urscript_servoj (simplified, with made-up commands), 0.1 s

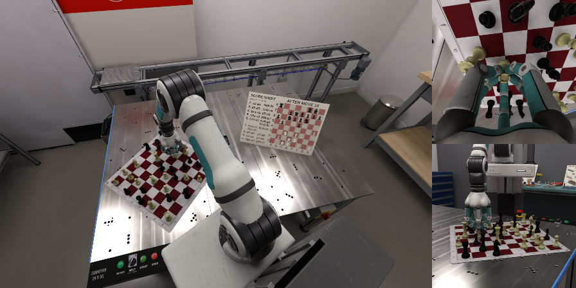R joints 3 52 91 0 37 -54, 639 -26 63, 0 0 -100, 62 79 0, 19, tips 0 -16 147, 16 -5 147, 11 14 147, -11 14 146, -16 -5 146. Torso joints 762. Base. Camera 6 143 902, 50 -36 -79, -58 -81 0
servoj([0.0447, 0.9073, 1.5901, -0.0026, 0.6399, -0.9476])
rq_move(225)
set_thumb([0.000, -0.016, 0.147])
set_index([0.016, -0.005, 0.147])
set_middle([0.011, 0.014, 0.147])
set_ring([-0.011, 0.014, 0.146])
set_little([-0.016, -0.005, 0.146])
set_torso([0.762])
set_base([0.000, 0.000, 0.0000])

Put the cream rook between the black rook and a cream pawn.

servoj([0.0210, 0.8235, 1.6552, -0.0030, 0.6574, -0.9239])
rq_move(249)
set_thumb([0.000, -0.005, 0.142])
set_index([0.001, -0.001, 0.138])
set_middle([0.001, 0.001, 0.138])
set_ring([-0.001, 0.001, 0.138])
set_little([-0.002, 0.000, 0.138])
set_base([0.000, 0.000, -0.0002])
